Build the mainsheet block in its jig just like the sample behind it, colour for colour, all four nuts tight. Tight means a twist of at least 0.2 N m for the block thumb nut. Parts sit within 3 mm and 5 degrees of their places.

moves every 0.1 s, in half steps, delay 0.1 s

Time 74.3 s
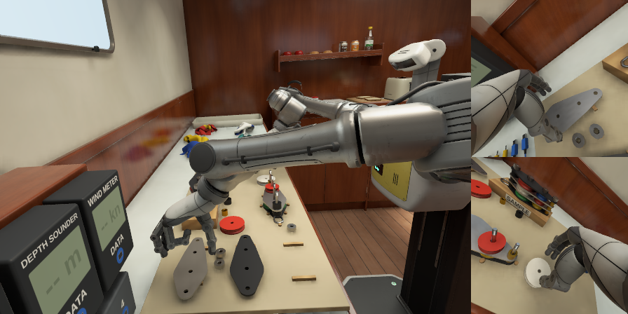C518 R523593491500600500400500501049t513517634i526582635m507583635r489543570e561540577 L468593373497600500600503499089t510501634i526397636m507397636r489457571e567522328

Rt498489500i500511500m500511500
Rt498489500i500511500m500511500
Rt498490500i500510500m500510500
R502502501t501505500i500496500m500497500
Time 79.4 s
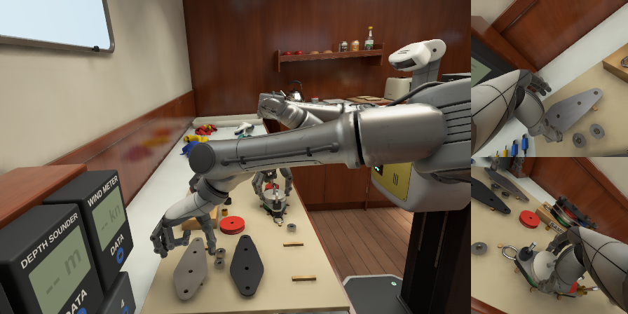C518 R525598442500600500400500501063t512510634i526589636m506589635r489547560e535541528 L468593373497600500600503499089t510501634i526397636m507397636r489457571e567522328

R501500502t501523498
Rt501521498 Lt500501500i500499500
Rt500510500i500495500m500495500 L501508502t500497500i500502500m500503500
R501498502t500501500i500501500m500501500 L503524503t501496500i500503500m500504500
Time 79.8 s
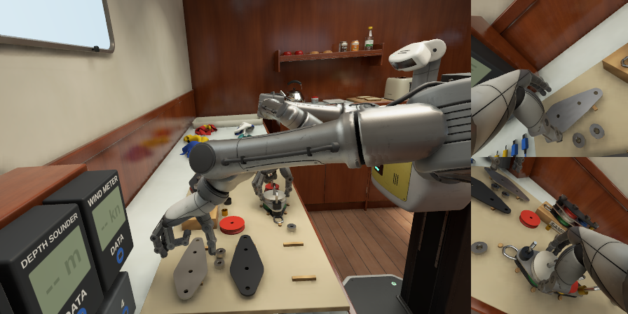C518 R525598442500600500400500501063t512510634i526589636m506589635r489547560e535541528 L468593373497600500600503499089t510502634i526396636m507397636r489457571e567522328

R501490502t500499500 L503538503m500504500
R503480503i500501500m500501500 L503546503t501497500i500503500m500505500
R500470521i500501500m500501500 L503540503t501496500i500503500m500505500
R496466549t500499500i500502500m500502500 L504530501i500503500m500505500
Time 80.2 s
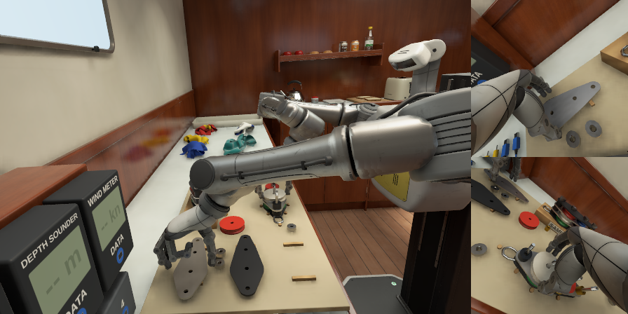C518 R525596443500600500400500501067t512508634i526591636m506591635r489547560e535540528 L468602374498600500600502499079t511497634i525400636m507403636r489457571e565524328

R494472577t499496500i500505500m500505500r500499503 L501516502t501496500i500503500m500505500
R490488595t500497500m500505500r500499506 Lt501496500i500503500m500500499
R491498602r500499506 Lt500501500i500503500
R490500603r500499506 Li500503500
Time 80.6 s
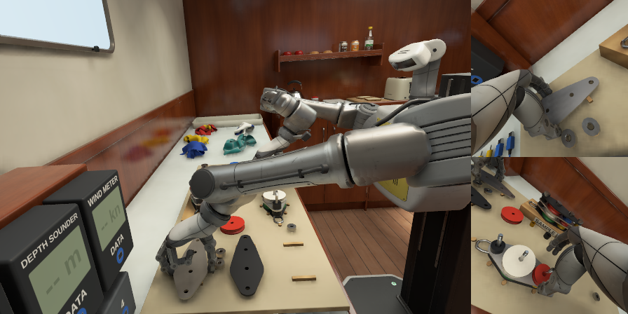C518 R522592460500600500400500501074t511505634i526595636m506595636r489546565e540537544 L468606374497600500600503499074t511494634i525404636m507405635r489457571e564526328

R488500603t500501500r500498505 Li500503500
R484500604r500498504 Li500503500m500500501
R479498604 Li500503500
R476500603 Li500504500
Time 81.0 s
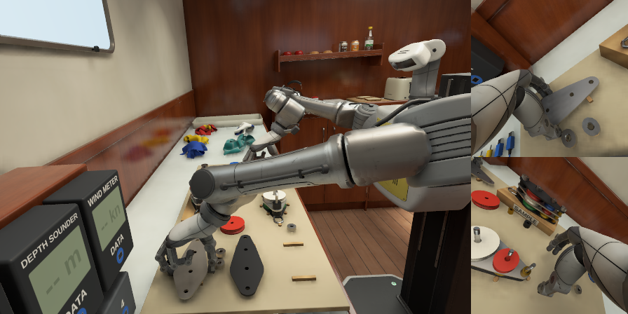C518 R519592482500600500400500501074t511506634i526595636m506596635r489544571e552538566 L468606374497600500600503499074t511495634i525407636m507404635r489457571e564526328

R472500600 L503484503t500499500i500499500
R467500599 L505462504t501487500i500504500m500506499r500500498
R461498597 L519444520t501476498i499509499m499512498r500500497
R459500594 L539440545t502470496i499515498m499515497r500500497e510462509
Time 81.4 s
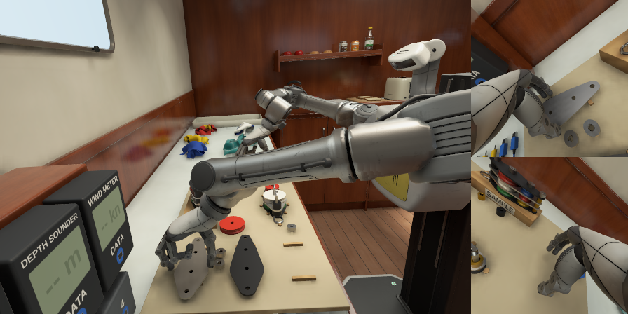C518 R512592503500600500400500501074t511506634i526595636m506596635r489543571e568540583 L469601374497600500600503499064t512489634i525410636m507407635r489456570e565525328

R456500593 L553450566t502473495i499517498m500516498r500500497e508456517
R516498474500500500500 L488514484500500500500t499508501i501499500m501498501r500500503e489520501
L464534454t498513503i501497501m501497502
Lt498511503i501498501m500499502
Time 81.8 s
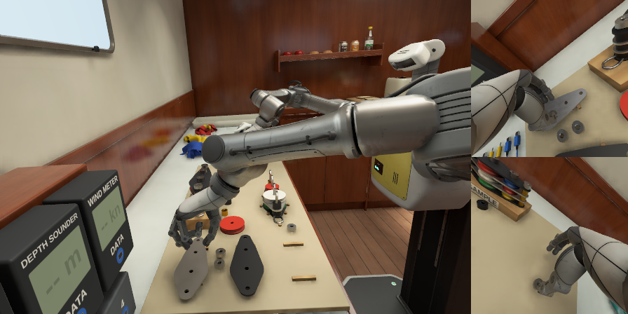C518 R510592509500600499400500500074t511506634i526595636m506596635r489543571e575540589 L471597378497600499600503499034t515470632i525422635m507419634r489457569e567520329

Lt500499501
Lt501495500i500504500m500505500
Lt501495500i500504500m500505500
Lt501496500i500504500m500505500
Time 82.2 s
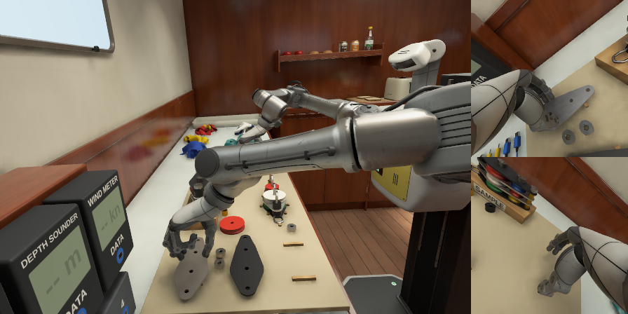C518 R510592508500600500400500501074t511506634i526596636m506596635r489543571e573540587 L470597376497600500600503499036t515474634i525423635m507421635r489456572e566523328

Lt501497500i500504500m500505500
Lt500497500i500504500m500505500
Lt501497500i500504500m500505500
Lt501497500i500504500m500505500
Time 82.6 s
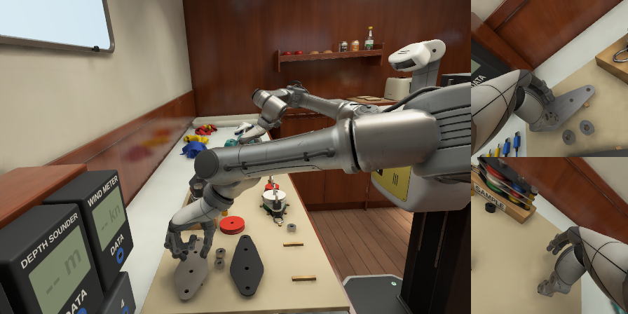C518 R510592507500600500400500500074t511506634i526596636m506596635r489543571e572540587 L470598376497600500600503499026t515470634i525428635m507428635r489456572e566523328

Lt501497500i500504500m500505500
Lt501497500i500504500m500505500
Lt501497500i500504500m500505500
Lt501496500i500504500m500505500
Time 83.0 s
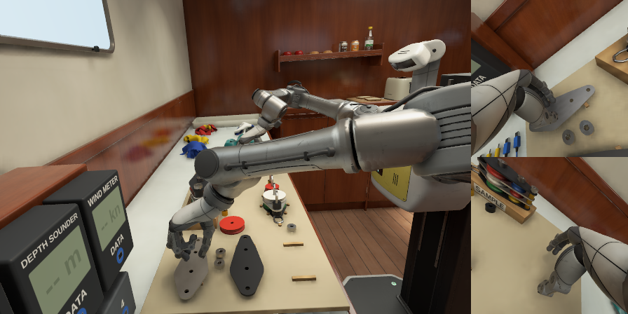C518 R510592507500600500400500500074t511506634i526596636m506596635r489543571e572540587 L470598376497600500600503499017t516466634i526433635m507434635r489456572e566523328

Li500504500m500505500
Lt501496500i500504500m500505500
Lt501496500i500505500m500505500
Li500505500m500505500
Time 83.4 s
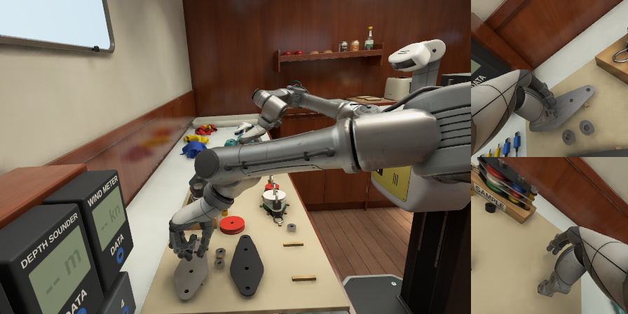C518 R510592507500600500400500500074t511506634i526596636m506596635r489543571e572540587 L470598376497600500600503499007t516462634i526438635m507440635r489456572e566523328

Lt501496500i500505500m500504500
Li500505500m500503500
R494498513t501503500i500497500m500497500 Lt499503500i500494500m500492500
R482500534t501505500i500496500m500495500 L501496498t499508500i500489500m500488500
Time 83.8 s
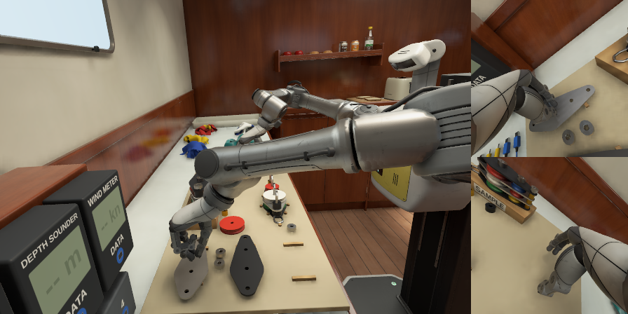C518 R510592508500600500400500500074t511506634i526595636m506596635r489543571e572540587 L470598376497600500600503499000t517458634i526444636m507445636r489456572e566523328

R469500562i500496500 L501494498t498511500i500486500m500486500
R458500584t500501500i499500500m500499500 L501492496t498512500i500487500m500488500
R454500593t500508500i499496500m500496499r500500499 L501490496t498511500i500488500m500489500
R451500594499502502500t500501500i500499500m500498500r500500501 L499490496t498511500i500489500m500489500
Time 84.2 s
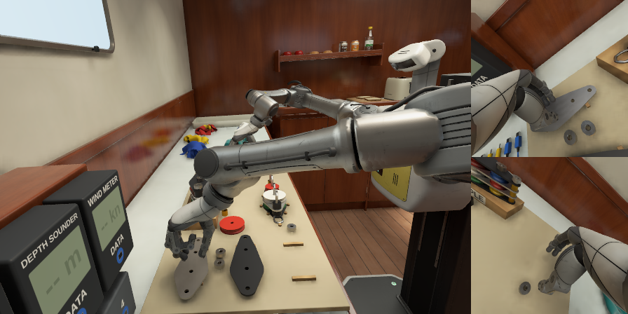C518 R502592522501600500400501500066t512510634i525592636m506592635r489543571e579541591 L470597375497600500600503499026t515470634i526428635m507428635r489456572e566523328

R457500583t500504500i500498500m500497500r500500501 L498490493t498511500i500489500m500489500
R468498566t500498500m501500500r500500501 L498490493t498511500i500489500m500488500
R482498539499500502500 L500490494t498511500i500489500m500488500
R494498515m500501500 L500490494t498511500i500489500m500489500
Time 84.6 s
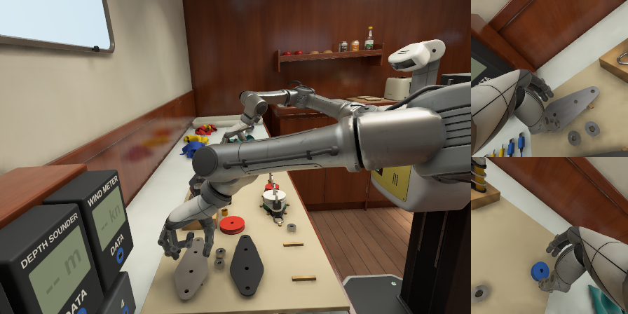C518 R493593538501600499400501501060t512513634i525590636m507589635r489543572e585542595 L469595374497600500600503499054t513484634i526414636m507414635r489456572e567523327

L500492494t498511500i500489500m500489500
L500492494498500501500t498511500i500489500m500489500
L500492494t499509500i500492500m500492500
L501494496500500500500
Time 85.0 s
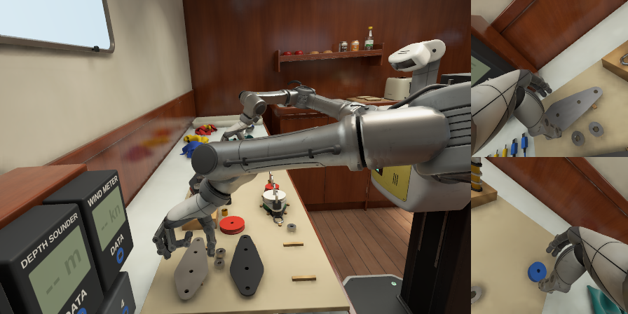C518 R493593539500600499400500501061t512512634i525590636m507590635r489543572e585543595 L469594373497600499600503499082t511497634i526400636m507400636r489456572e567523327

L501494498
L501496498
L501496498
hold
hold
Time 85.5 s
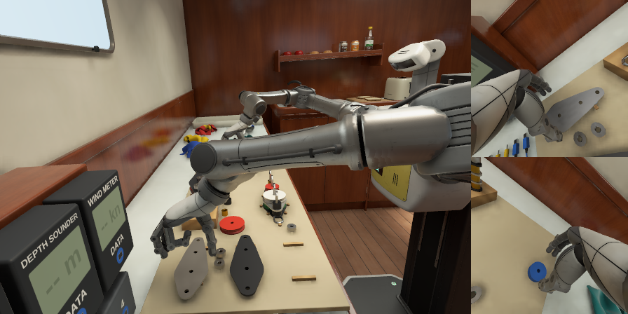C518 R493593539500600499400500501061t512512634i525590636m507590635r489543572e585543595 L468593373497600499600503499088t510501634i526397636m507397635r489456572e567523327

hold
hold
hold
R502496499 L503498497
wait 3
L502516501t500499500i500502500m500503500
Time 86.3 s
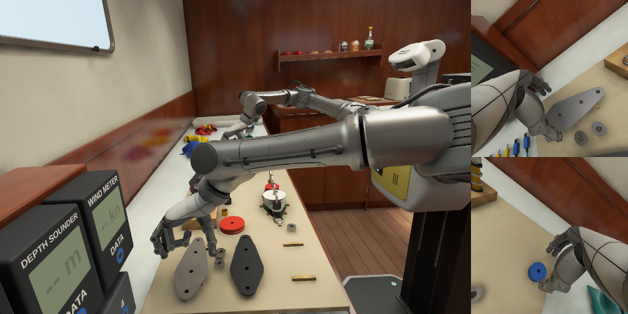C518 R493592539500600499400500501061t512512634i525590636m507590635r489543572e585542595 L469593372497600500600503499088t510501634i526397636m507397635r489456572e568523327

L502532501t500497500i500504500m500505500
L502544499
L504548499t500497500i500504500m500505500
L504540501t500498500i500504500m500505500
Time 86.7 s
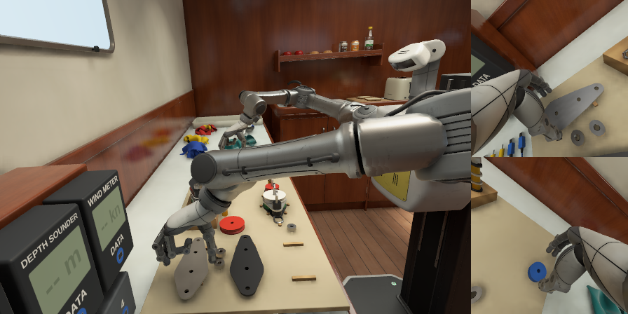C518 R493593539500600499400500501061t512512634i525590636m507590635r489543572e585542595 L469599372497600499600503499082t510499634i526401636m507402635r489456572e566525327

R502498499 L502526501t500498500i500504500m500505500
L502512501t500498500i500504500m500505500
Lt500498500i500504500m500499500
Lt500502500i500504500m500499500
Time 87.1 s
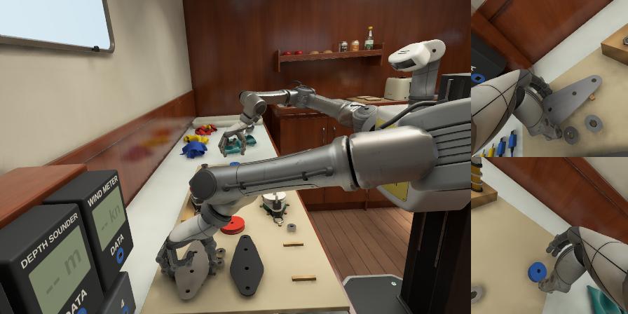C518 R493593539500600499400500501061t512512634i525590636m507590635r489543572e585542595 L469606372497600500600503499075t511497634i526405636m507406636r489456572e565527327

Li500504500
Lt500501500i500499500m500501500
Lt500489500i500504500m500506499r500500498
Lt501477499i499509499m500511498r500500497
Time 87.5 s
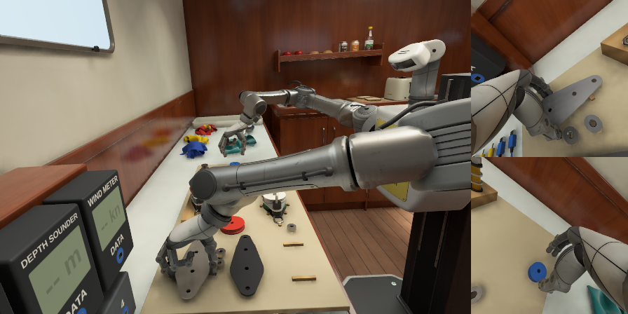C518 R493593539500600499400500501061t512512634i525590636m507590635r489543572e585542595 L469606372497600499600503499075t511498634i526409636m507406636r489456572e565527327

Lt502469498i499514499m499514498r500500497
Lt501472498r500500497
L502494501t501470497i499516499m499516498r500500497
L504476501t501470497r500500497
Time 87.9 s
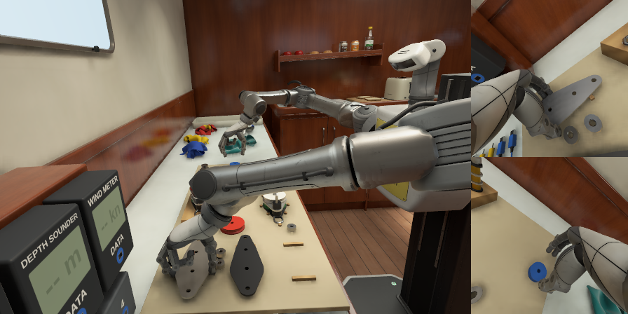C518 R493593538500600499400500501061t512512634i525590636m507590635r489543572e585542595 L469606372497600499600503499070t511495634i526410635m506408635r489456568e565527327

L508454507t501470497m500515497r500500497e505478504
L525440528t501470497i498515498r500499497
L545440553t501470497r500499497
L558454571t501470497r500499497
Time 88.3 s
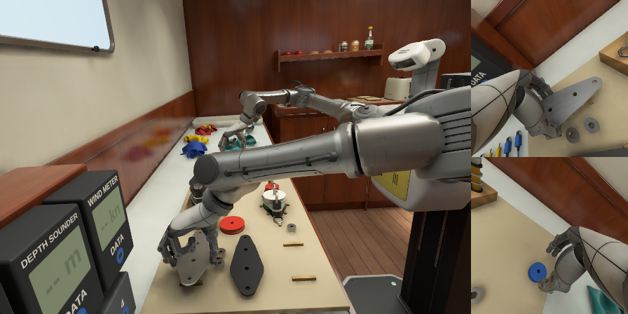C518 R493592538500600499400500501061t512512634i525590636m507590635r489543572e585542595 L471598375497600500600503499069t511495634i526410636m507409635r489456564e567522327

L566470580t501469497
L567478583t501469497r500499498
L567480584t501469497e491466531
L569478585t501469497r499498499
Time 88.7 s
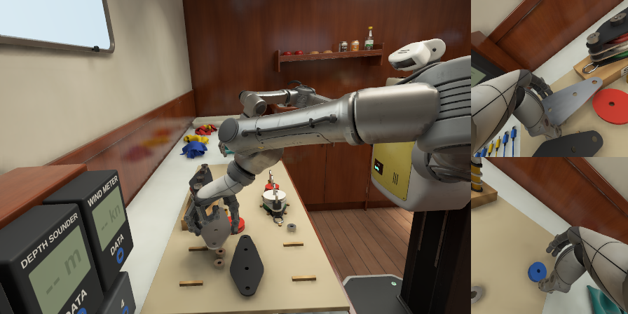C518 R493593539500600499400500501061t512512634i525590636m507590635r489543572e585542595 L484591391496600499600504499069t511495634i526411635m507409635r489455561e569515330

L569478585t501469497
L571478586501498498500t501469497
L569480583t501469497
L567480583t500469497e481464557
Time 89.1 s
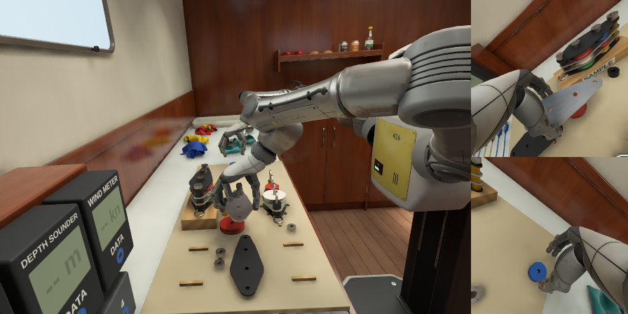C518 R493593539500600499400500501061t512512634i525590636m507590635r489543572e585542595 L498586410496600500600504500069t511495634i526411635m507409635r489453560e567508337

L567480583t500469497
L569478583t500469497
L569478583t500469497
L567480583t500469497
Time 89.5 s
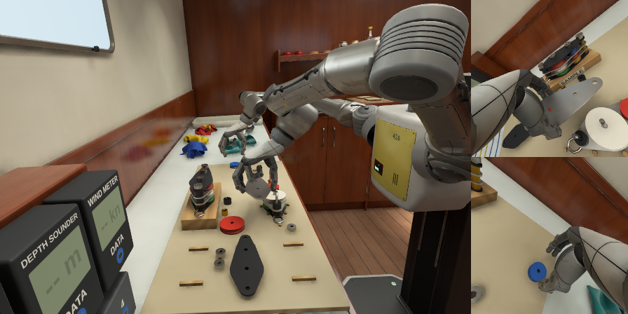C518 R493593539500600499400500501061t512512634i525590636m507590635r489543572e585542595 L512582428496600499600504500069t511495634i526411635m507409635r488453560e563500350

L563486575500500500500t500469497e485468579
L545506553t500469497
L525524528t500469497
L508522507501500498500t500469497
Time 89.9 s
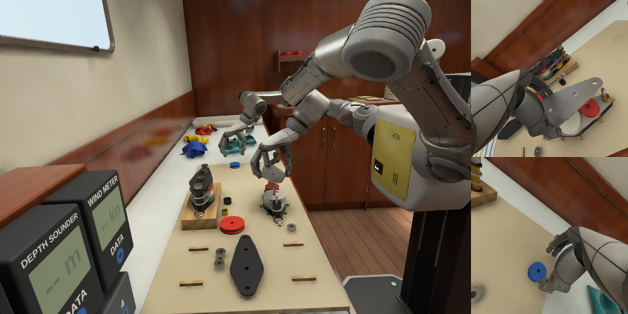C518 R493593539500600499400500501061t512512634i525590636m507590635r489543572e585542595 L524580443496600499600504501069t511495634i526411635m507409635r488453560e560493365

L502508499t500469497m500514498
Lt500469497
Lt500469497
L502498499t499469497
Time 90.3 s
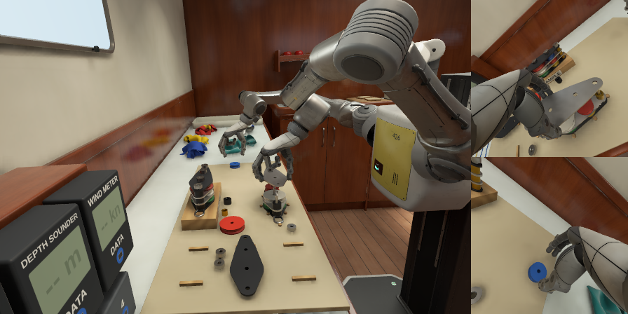C518 R493593539500600499400500501061t512512634i525590636m507590635r489543572e585542595 L525584445497600499600503501069t511495634i526411635m507409635r488453560e558494367

L501502496504502499500t499469497
L499508496509502498500t499469497
L497510495509504498500t499469497
L499508496509504498500t499469497
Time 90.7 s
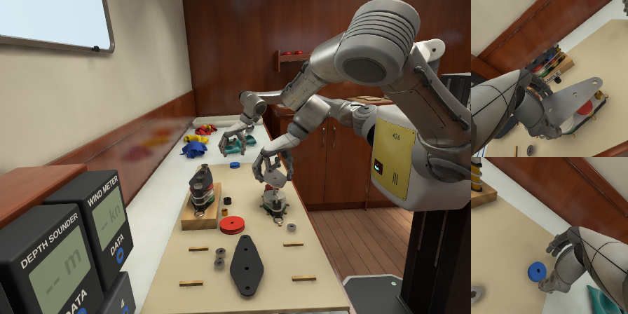C518 R493593539500600499400500501061t512512634i525590636m507590635r489543572e585542595 L525584445498600502600502500069t511495634i526411635m507409635r488453560e558496365

L501508496506502500500t499469497
L502510499t499469497
L502510499t499469497
L501510498t499469497
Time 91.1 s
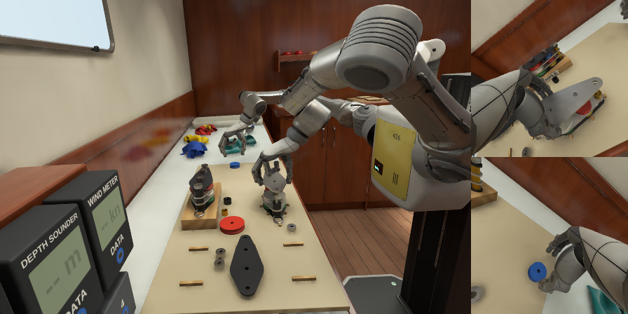C518 R493593539500600499400500501061t512512634i525590636m507590635r489543572e585542595 L525587444498600506600502498069t511495634i526411635m507409635r488453560e557498363

L501510496t499469497
Lt499469497
L502498499t499469497
Lt499469497
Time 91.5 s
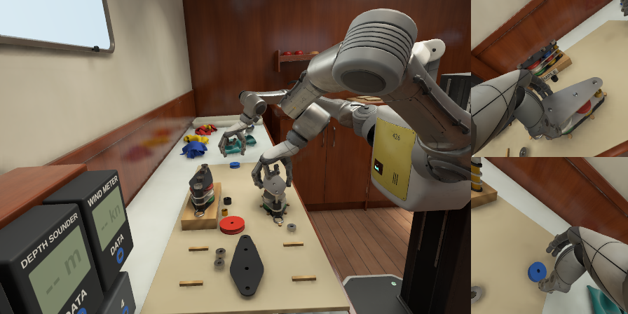C518 R493593539500600499400500501061t512512634i525590636m507590635r489543572e585542595 L525589444498600506600502498069t511495634i526411635m507409635r488453560e556499363

Lt498469497
L502504499t498469497
L502518499t498469497
L501532498t498469497
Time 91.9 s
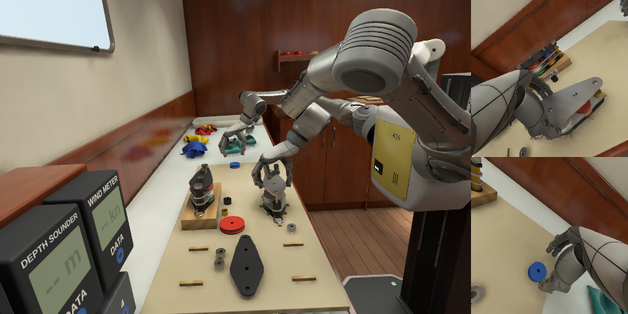C518 R493593539500600499400500501061t512512634i525590636m507590635r489543572e585542595 L525589444498600506600502498069t511495634i526411635m507409635r488453560e556499363

L501534498t498469497
L502528499t498469497
Lt498469497
L503502497t498469497
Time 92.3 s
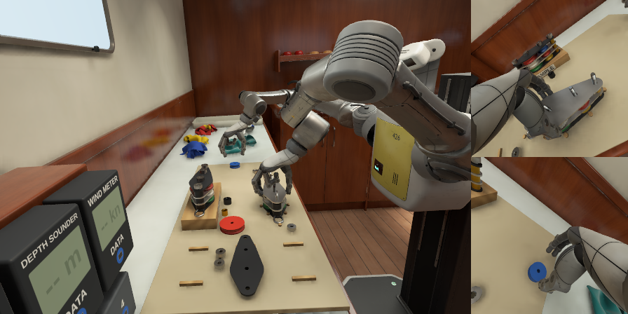C518 R493593539500600499400500501061t512512634i525590636m507590635r489543572e585542595 L525596444498600506600502498069t511495634i526411635m507409635r488453560e552503365

Lt498469497
Lt498469497
Lt498469497
Lt498469497
Lt498469497
Lt498469497
Lt497469497
Lt497469497
Lt497469497
Rt500501500m500499500 Lt497472497i499513499m500513498
R502510499t501504500i500496500m500496500 Lt498487500i500506500m500506500
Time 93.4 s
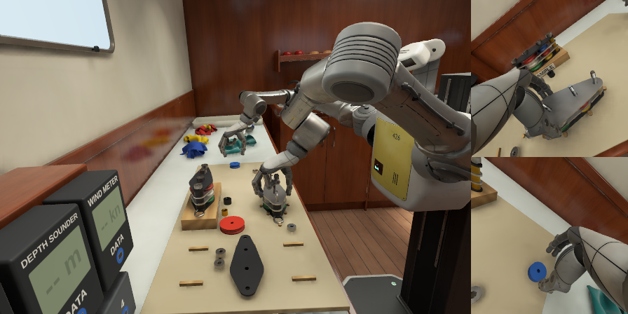C518 R493593539500600499400500501061t512512634i525590636m507590635r489543572e585542595 L525597444498600506600502498069t511495634i526411635m507409635r488453560e552503365

R502526499t501505500i500495500m500495500 L501496496t500501500i500499500m500500501
R503540497m500495500 L501488498m500499500e507492498
R503546497t501504500i500495500m500495500 L501478498
R502540499t501504500i500495500m500495500 L495460490500496500500t500500501i500499500m500499499
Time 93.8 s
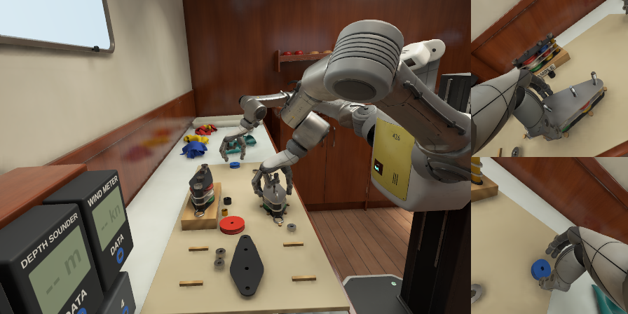C518 R493599539500600499400500501052t513517634i525585636m507585635r489543572e585544595 L524595444498600506600502498073t511497634i526409635m507407636r488453560e553502365

R502528499i500495500m500495500 L483444478500490500500t500502500i500497500m500497500r500501501
R503516497t501504500i500495500m500495500 L467448463498482499500t499506500i500490500m500491500r500502505
Rt500499500i500494500m500495500 L452464452499474498500t499504499r501503507
Ri500494500m501500500 L447482447499468498500r501503507
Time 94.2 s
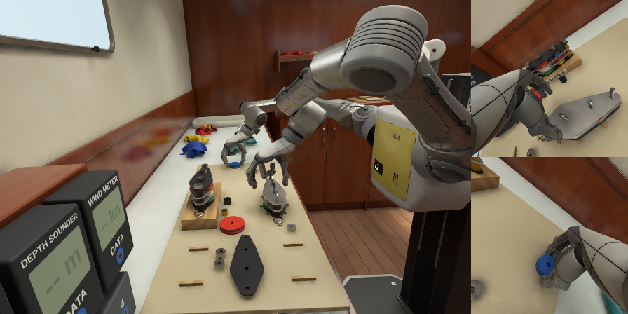C518 R493605539500600499400500501043t514520634i525579636m507580635r489543572e584547596 L519585439498600505600502508082t510501634i526403636m507402636r489455563e558499360

R501498498t500506499i500498499m500498499r500500499 L448488449496466499500t500499500r500501506e501500498
Rt501516498i500497499m500496499r500500497 L452490452496466499500t500498500r500500504e498498506
Rt502524495i499494498m499491497 L452490452496466499500
R505486491t502520496i499492498r500500497 L452490450496466499500
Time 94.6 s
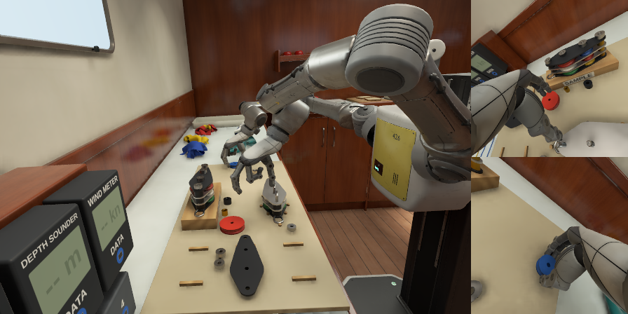C518 R493605539500600499400500501041t514521634i526578635m507579635r489543570e584547596 L508583428499600503595500532085t510500634i526399635m507399635r489456570e559499358

R509472478t501520496i499489498m500488497r500500497 L450490450496466499500r500500501
R521464450t501519496r500500497 L449490447496466499500
R534466420t501520496r500500497e470480481 L446490444496468501500
R539466403t501520496r500500497e458482473 L455500453498476501500
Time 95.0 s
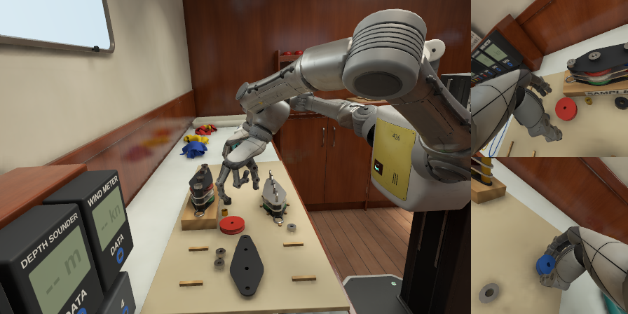C518 R496600531500600499400500501039t514522634i526577635m507578635r489543566e583545595 L496581417500600501583499555084t510499634i526399635m507399635r489456571e558500358

R540466399t501521496i498491498r500501497 L472518469498484501500
R540468399t501521495r500501497 L486520483
R542468402t502521495
R542468400t502521495i499491498r500501498
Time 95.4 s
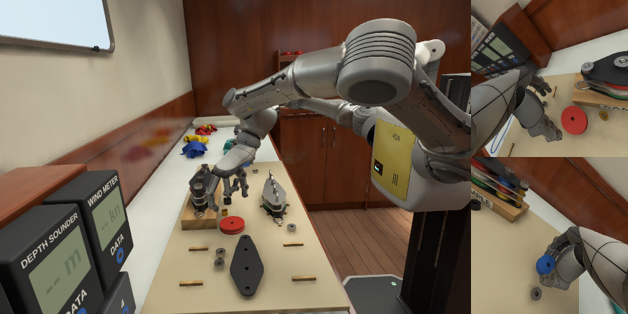C518 R504594510499600499400499501039t514522634i525577635m507578635r489544562e574542588 L490584411500600499577500563084t510499634i526399635m507399635r489456571e555503359

R543468398t501521495
R541468397t501521495r500501499
R540468399t501521495r500502499
R542468400t501521495
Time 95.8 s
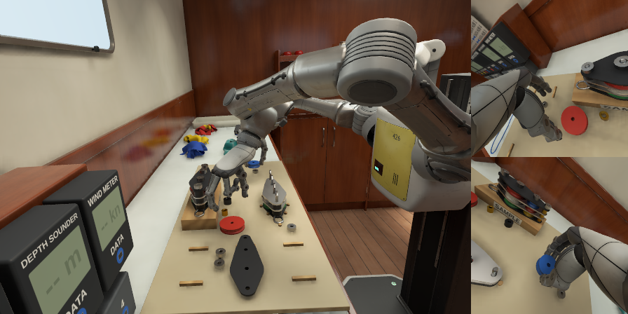C518 R513587489499600499400499501039t514522634i526577635m507578635r489546561e560538576 L490584411500600499577501563084t510499634i526399635m507399635r489456571e555503359

R542468400t501521495
R540470401t501521495
R540472401t501521495
R533492424t501521495
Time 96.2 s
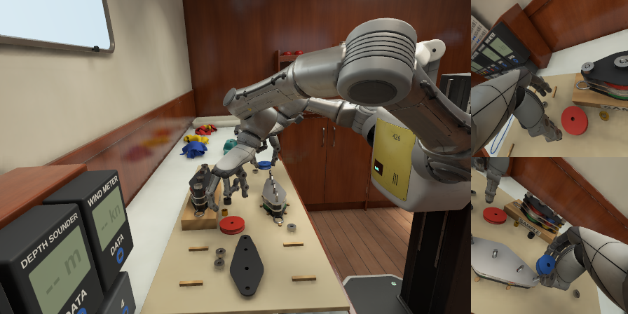C518 R522581468500600499400500501039t514522634i526577635m507578635r489547560e548533557 L490584411500600499577501563084t510499634i526399635m507399635r489456571e555503359

R519518456t501521495
R509522484t501521495
R505512497t501521495
Rt501521495
